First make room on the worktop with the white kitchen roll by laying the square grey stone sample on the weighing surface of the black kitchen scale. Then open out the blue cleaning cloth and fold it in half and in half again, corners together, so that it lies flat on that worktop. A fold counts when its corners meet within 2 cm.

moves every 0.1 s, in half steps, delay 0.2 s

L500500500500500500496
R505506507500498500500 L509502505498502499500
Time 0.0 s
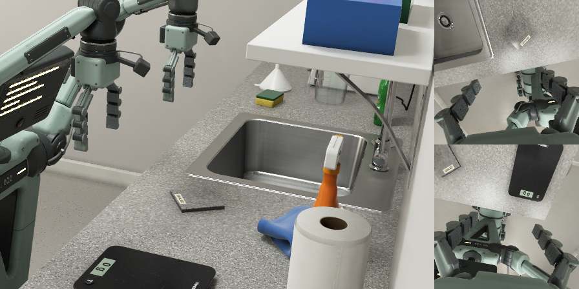C521 R454618557500600500470500404116e397596507 L486620642500600500471500404116e435593700

R515512518500494500500 L523506513498502496485
R530524536500488500500 L544512528495504493500
R543538553500482500500 L564516541492508491477
R551546564500478500500e550500533 L578518549490510490500
R553546568500478500500e553500540 L584518551491510488489
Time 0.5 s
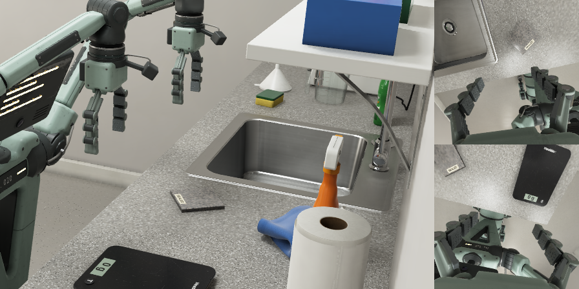C521 R458622563500600500477500403116e401597509 L493621646504600497468499405097e436595703

R554546566500478500500e557506542 L581518551492512486500
R556548567501478498500e558510543 L581520551490512485486
R555548569501478498500e557512545 L579520548490510485500
R556548567501478498500e557514549 L568516542493508489496e524534518
R554548566501478498500e556518551 L548510530495506493500e530538515
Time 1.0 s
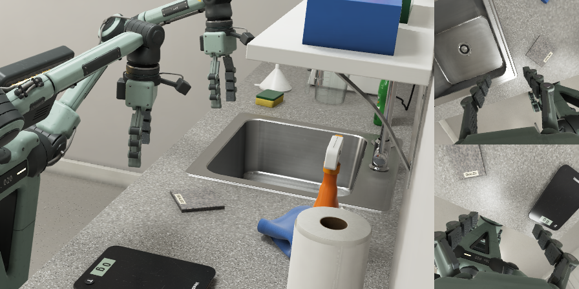C521 R473635582500600499498499400116e416598520 L515627660514598487457494410071e443604710

R556548567501476498500e555522553 L526506515497502494500e524532511
R555546569503476499500e552524558 L510502506e512518507
R554546566501478498500 L502498501
R552550562501480498500
R550554561501484498500
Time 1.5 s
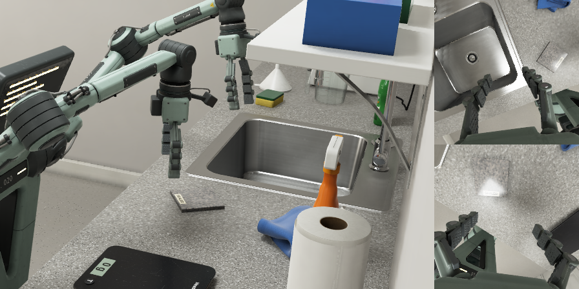C521 R487648601499600500520500402116e432603536 L524629666519597482454493412070e449612714

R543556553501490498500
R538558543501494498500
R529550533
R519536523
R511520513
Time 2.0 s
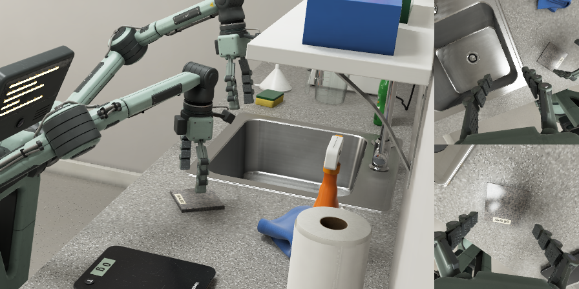C521 R499663615499600500531500405116e443613551 L524628666519597483454493411070e449612714

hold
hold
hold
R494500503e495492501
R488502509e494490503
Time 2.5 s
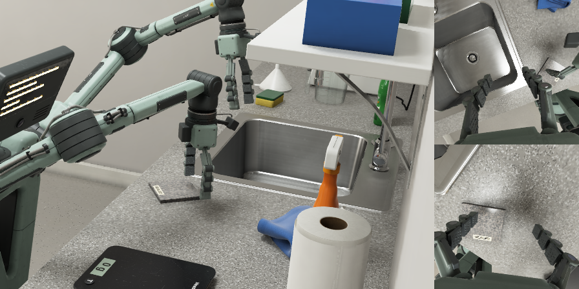C521 R501667618500600500531500405116e445616554 L524628666519597483454493411070e449612714

R481504517500498500500
R477504519
R478502518500498500500
R486502513
R493502508
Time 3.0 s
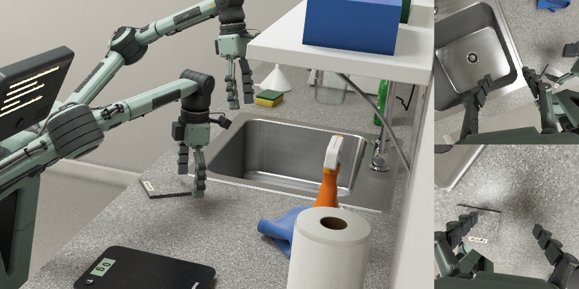C521 R496667621500600500532500405116e444614555 L524628666519597483454493411070e449612714

hold
hold
hold
R493500505
R484500512
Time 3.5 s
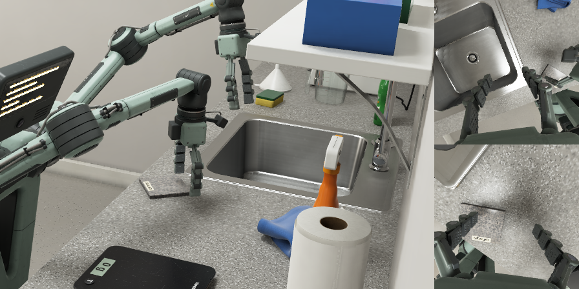C521 R495668623500600500532500405116e444614555 L524628666519597483454493411070e449612714

R471500522500498500500
R461500531
R458500533
R459500532500498500500
R468500523e492486509
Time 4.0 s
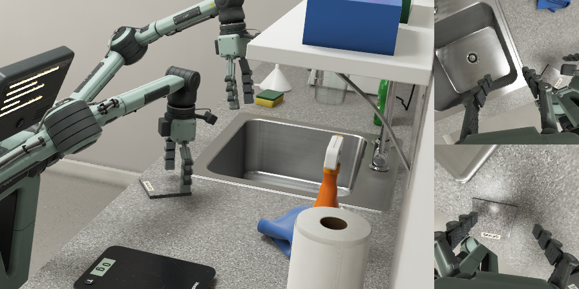C521 R488668628500600500533500406116e443612556 L524628666519597482454493411070e449612714

R479500516
hold
R497500501
hold
L500500500
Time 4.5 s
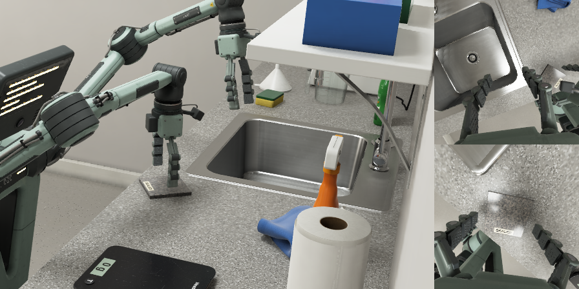C521 R482668633500600500534500406116e441610558 L524629666519597483454493411070e449611714

hold
R500506500
R501514498
R501524498
R501528498
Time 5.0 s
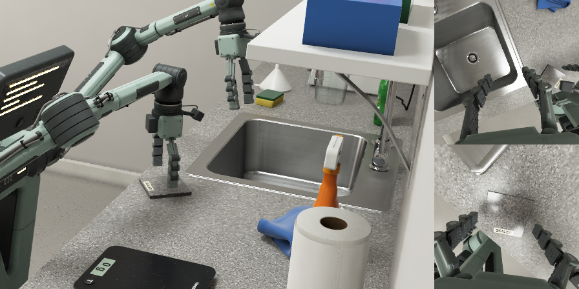C521 R481669632500600500534500406116e441610557 L524629666519597483454493411070e449612714

R501524498
R500516500
hold
R500502500
R500500500500500500472
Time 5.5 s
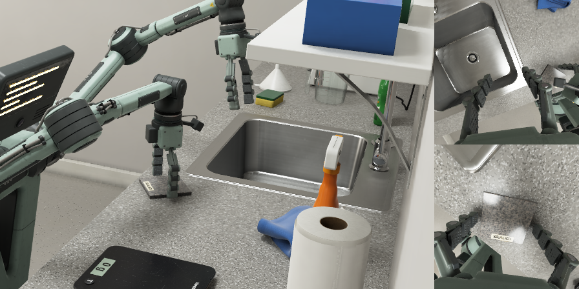C521 R482674632500600500534500406116e443612556 L524629666519597483454493411070e449612714

hold
hold
hold
hold
hold
hold
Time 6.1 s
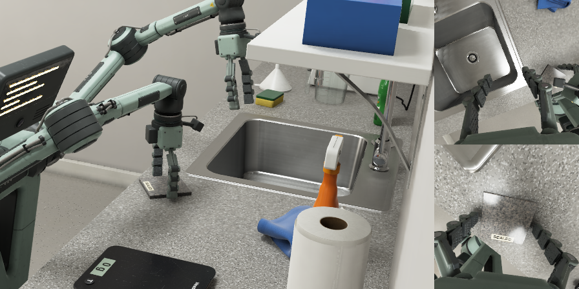C521 R482674632500600500534500406112e443612556 L524629666519597483454493411070e449612714

hold
hold
hold
R500492500
R500478493
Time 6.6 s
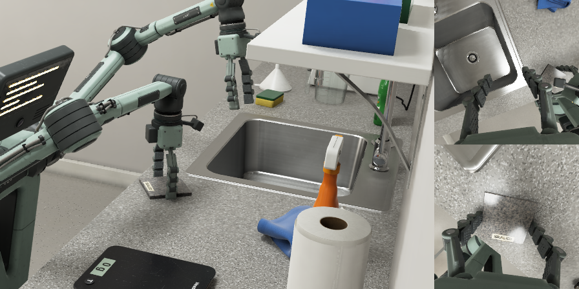C521 R482674632500600500534500406099e443612556 L524628666519597483454493411070e449612714

R501456475
R500444452e480478467
R502446429500504500500e474476448
R502458413500508500500e476482433
R501474402499514502500e475490423
